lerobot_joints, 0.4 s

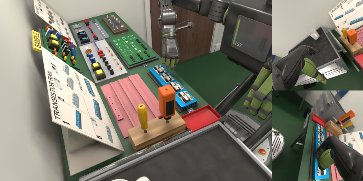R joints 103 78 -101 137 93 -50 -7, 340 -186 855, 8 -1 -100, 43 90 3, 0, tips 21 44 80, 17 47 124, 6 44 75, -10 40 66, -22 38 60. L joints 102 50 -46 98 76 -115 38, 458 288 1124, 0 0 -100, -100 0 0, 96, tips 15 12 123, 21 -106 124, 4 -106 125, -13 -107 122, -28 -104 102. Torso joints 277. Base. Camera 814 425 1431, -30 -67 -68, -87 49 -10
{"right_j1.pos": 103.2, "right_j2.pos": 78.0, "right_j3.pos": -101.3, "right_j4.pos": 137.3, "right_j5.pos": 92.9, "right_j6.pos": -50.4, "right_j7.pos": -6.6, "right_grip.pos": 0, "right_thumb_x.pos": 21.0, "right_thumb_y.pos": 44.1, "right_thumb_z.pos": 80.2, "right_index_x.pos": 17.5, "right_index_y.pos": 47.0, "right_index_z.pos": 124.3, "right_middle_x.pos": 5.9, "right_middle_y.pos": 43.8, "right_middle_z.pos": 74.6, "right_ring_x.pos": -10.2, "right_ring_y.pos": 40.4, "right_ring_z.pos": 66.2, "right_little_x.pos": -22.1, "right_little_y.pos": 38.3, "right_little_z.pos": 60.3, "left_j1.pos": 101.6, "left_j2.pos": 50.4, "left_j3.pos": -46.4, "left_j4.pos": 98.0, "left_j5.pos": 76.2, "left_j6.pos": -114.8, "left_j7.pos": 38.5, "left_grip.pos": 100, "left_thumb_x.pos": 15.0, "left_thumb_y.pos": 12.0, "left_thumb_z.pos": 123.1, "left_index_x.pos": 21.1, "left_index_y.pos": -105.6, "left_index_z.pos": 124.2, "left_middle_x.pos": 4.0, "left_middle_y.pos": -106.2, "left_middle_z.pos": 125.3, "left_ring_x.pos": -12.6, "left_ring_y.pos": -106.9, "left_ring_z.pos": 121.5, "left_little_x.pos": -28.1, "left_little_y.pos": -104.4, "left_little_z.pos": 102.2, "t1.pos": 277.4, "forward.pos": 0.0, "left.pos": 0.0, "turn_left.pos": 0.0}

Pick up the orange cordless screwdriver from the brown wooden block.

{"right_j1.pos": 102.6, "right_j2.pos": 76.4, "right_j3.pos": -101.3, "right_j4.pos": 137.2, "right_j5.pos": 91.3, "right_j6.pos": -49.6, "right_j7.pos": -4.6, "right_grip.pos": 0, "right_thumb_x.pos": 21.0, "right_thumb_y.pos": 44.3, "right_thumb_z.pos": 79.8, "right_index_x.pos": 17.1, "right_index_y.pos": 47.7, "right_index_z.pos": 124.8, "right_middle_x.pos": 5.9, "right_middle_y.pos": 43.3, "right_middle_z.pos": 74.7, "right_ring_x.pos": -10.2, "right_ring_y.pos": 40.4, "right_ring_z.pos": 66.8, "right_little_x.pos": -22.1, "right_little_y.pos": 38.3, "right_little_z.pos": 60.2, "left_j1.pos": 101.6, "left_j2.pos": 50.4, "left_j3.pos": -46.4, "left_j4.pos": 97.9, "left_j5.pos": 76.2, "left_j6.pos": -114.8, "left_j7.pos": 38.5, "left_grip.pos": 100, "left_thumb_x.pos": 15.0, "left_thumb_y.pos": 12.0, "left_thumb_z.pos": 123.1, "left_index_x.pos": 21.1, "left_index_y.pos": -105.6, "left_index_z.pos": 124.2, "left_middle_x.pos": 4.0, "left_middle_y.pos": -106.2, "left_middle_z.pos": 125.3, "left_ring_x.pos": -12.6, "left_ring_y.pos": -106.9, "left_ring_z.pos": 121.5, "left_little_x.pos": -28.1, "left_little_y.pos": -104.4, "left_little_z.pos": 102.2, "t1.pos": 277.1, "forward.pos": 0.0, "left.pos": 0.0, "turn_left.pos": 0.0}
